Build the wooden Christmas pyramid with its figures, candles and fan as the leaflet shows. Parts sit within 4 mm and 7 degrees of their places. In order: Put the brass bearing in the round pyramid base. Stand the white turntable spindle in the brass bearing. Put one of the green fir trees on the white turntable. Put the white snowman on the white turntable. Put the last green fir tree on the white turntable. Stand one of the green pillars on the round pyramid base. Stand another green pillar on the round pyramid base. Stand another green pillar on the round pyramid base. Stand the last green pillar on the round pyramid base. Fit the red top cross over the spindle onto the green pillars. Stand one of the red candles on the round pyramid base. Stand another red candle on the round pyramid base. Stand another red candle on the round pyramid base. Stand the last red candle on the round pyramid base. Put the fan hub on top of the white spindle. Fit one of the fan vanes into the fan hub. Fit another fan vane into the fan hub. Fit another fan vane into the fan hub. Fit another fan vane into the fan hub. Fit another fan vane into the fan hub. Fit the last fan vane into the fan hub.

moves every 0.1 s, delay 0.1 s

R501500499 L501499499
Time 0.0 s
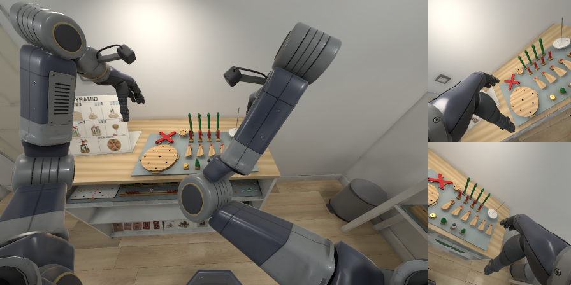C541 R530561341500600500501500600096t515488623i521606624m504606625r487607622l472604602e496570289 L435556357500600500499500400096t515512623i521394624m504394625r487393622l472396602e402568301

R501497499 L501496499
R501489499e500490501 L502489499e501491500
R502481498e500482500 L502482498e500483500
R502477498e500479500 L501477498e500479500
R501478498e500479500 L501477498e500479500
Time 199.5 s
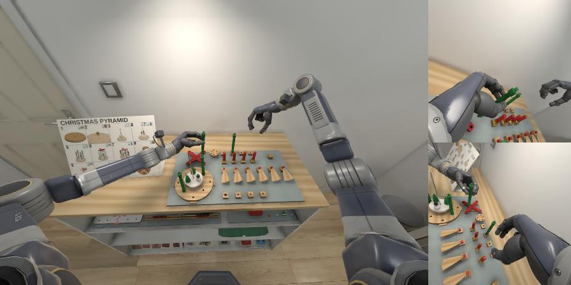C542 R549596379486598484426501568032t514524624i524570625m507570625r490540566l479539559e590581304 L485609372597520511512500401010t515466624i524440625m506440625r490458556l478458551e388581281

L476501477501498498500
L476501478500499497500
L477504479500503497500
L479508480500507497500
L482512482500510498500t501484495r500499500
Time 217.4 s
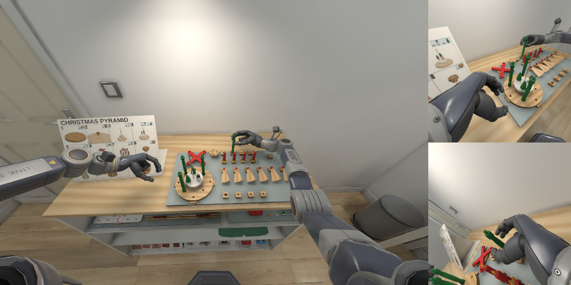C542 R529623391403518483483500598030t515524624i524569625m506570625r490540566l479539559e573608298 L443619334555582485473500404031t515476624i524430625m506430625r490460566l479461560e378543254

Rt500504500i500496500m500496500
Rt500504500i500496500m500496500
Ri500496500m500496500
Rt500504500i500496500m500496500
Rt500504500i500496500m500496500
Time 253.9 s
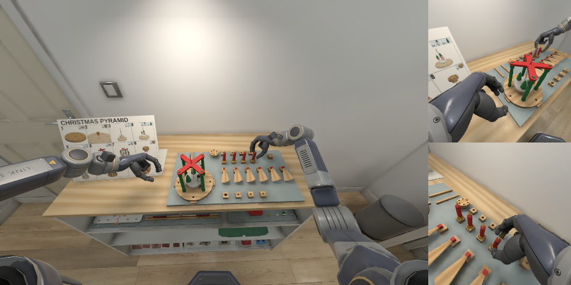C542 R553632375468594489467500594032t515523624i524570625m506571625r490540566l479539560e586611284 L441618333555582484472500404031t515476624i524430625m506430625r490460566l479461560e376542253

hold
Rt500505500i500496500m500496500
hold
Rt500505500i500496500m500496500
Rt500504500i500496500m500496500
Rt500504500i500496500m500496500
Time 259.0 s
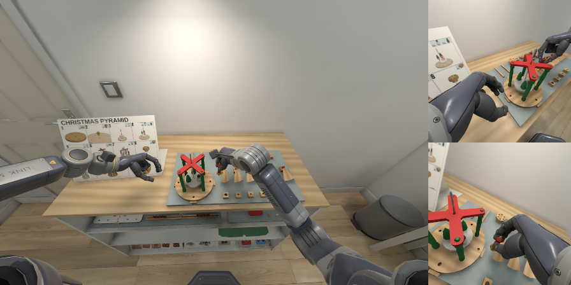C542 R504621344469595503494495600005t515538624i523556625m505558625r490542556l478541551e571623278 L441618334555582484472500404031t515476624i524430625m506430625r490460566l479461560e376542254

R481510496
R487510497
R492509497
R497508498
R499506498
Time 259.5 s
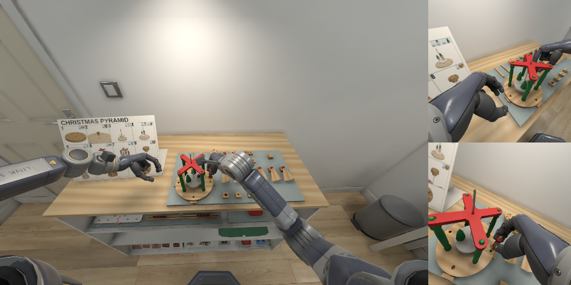C542 R496626343469595503495495600005t514538624i523556625m505558625r490543556l478541551e567624278 L441618334555582484472500404031t515476624i524430625m506430625r490460566l479461560e376542254

hold
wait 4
R502499500
hold
hold
hold
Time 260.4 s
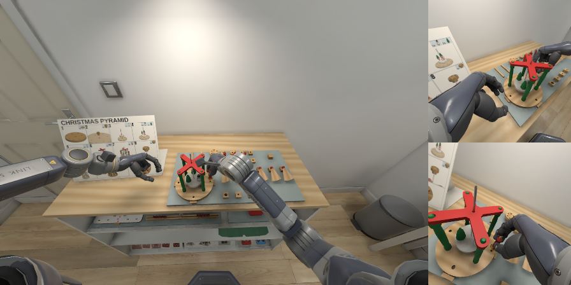C542 R496628343469595503495495600005t514538624i523556625m505558625r490543556l478541551e567625277 L441618334555582484472500404031t515476624i524430625m506430625r490460566l479461560e376542254

R501500498
R501501498501500500500
R501501498501500499500
R501502498501500499500
R501502498501500499500
R501502498
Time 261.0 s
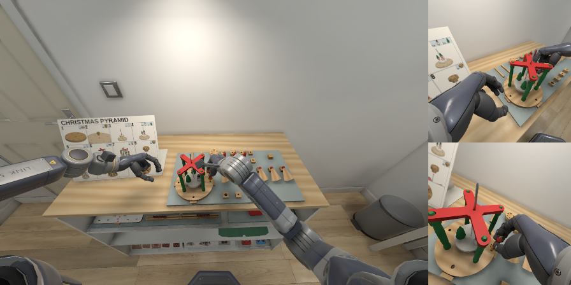C542 R496629342471595505495493600004t514538624i523556625m505558625r490543556l478541551e567626276 L441618334555582484472500404031t515476624i524430625m506430625r490460566l479461560e376542254

R501502498501500499500
hold
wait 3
R500500499
R500500498
R500500498t500513496i499492497m500491496
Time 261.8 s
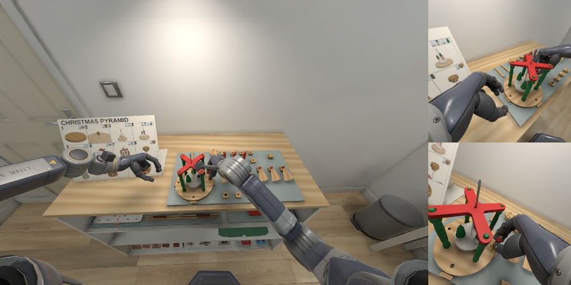C542 R496629342471596506495492600004t514538624i523556625m505558625r490543556l478541551e566626275 L441618334555582484472500404031t515476624i524430625m506430625r490460566l479461560e376542254

R500500498
R500500498
hold
hold
hold
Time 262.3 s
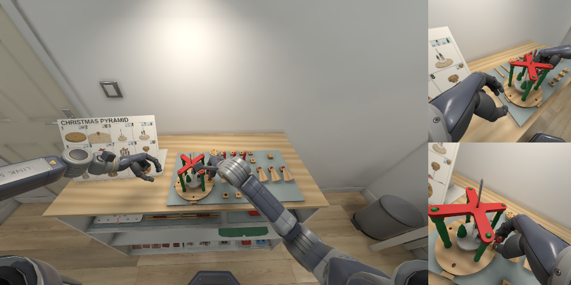C542 R495630342471596506495492600004t514537624i524555625m505558625r490543556l478541551e566626275 L441618334555582484472500404031t515476624i524430625m506430625r490460566l479461560e376542254

R501500498
R502500498
hold
hold
R501499499
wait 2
Rt502513495i498494497
R501500499
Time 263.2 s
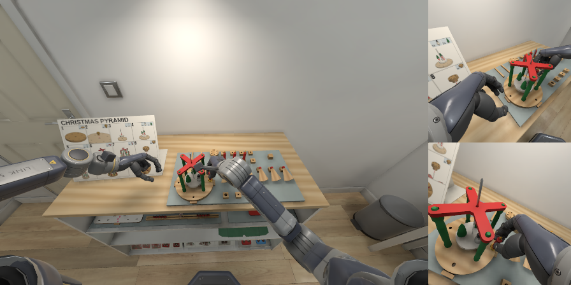C542 R496630341471596506495492600004t514537624i524555625m505558625r490543556l478541551e566626275 L441618334555582484472500404031t515476624i524430625m506430625r490460566l479461560e376542254

R502501499
R502502499
R501503499
R501504498
R501499499
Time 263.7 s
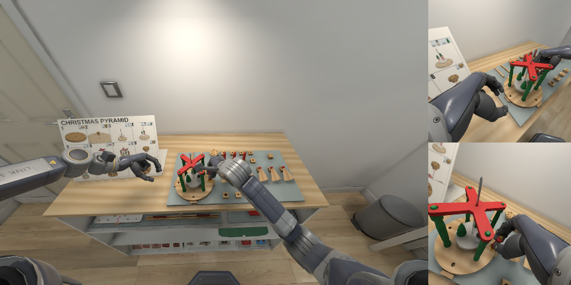C542 R496630342471596506495492600004t514538624i523555624m505558625r490543556l478541551e566627274 L441618334555582484472500404031t515476624i524430625m506430625r490460566l479461560e376542254

hold
hold
hold
hold
hold
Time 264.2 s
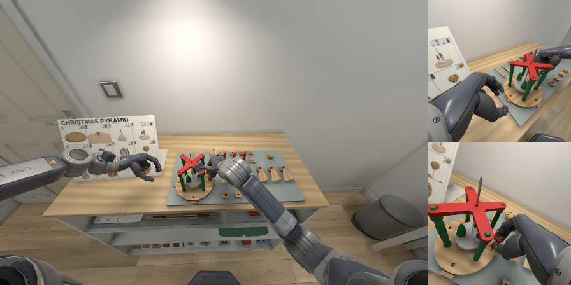C542 R496630342472596506495492600004t514538624i523555624m505558625r490543556l478541551e566626274 L441618334555582484472500404031t515476624i524430625m506430625r490460566l479461560e376542254

hold
hold
R501499498
R502498498
hold
R502499499
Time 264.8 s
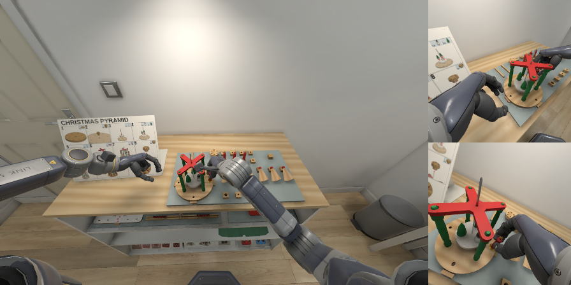C542 R496630341472596506495493600004t514538624i523555624m505558625r490543556l478541551e566627274 L441618334555582484472500404031t515476624i524430625m506430625r490460566l479461560e376542254

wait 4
R501500499t501513496m500490495
hold
R502501499
hold
hold
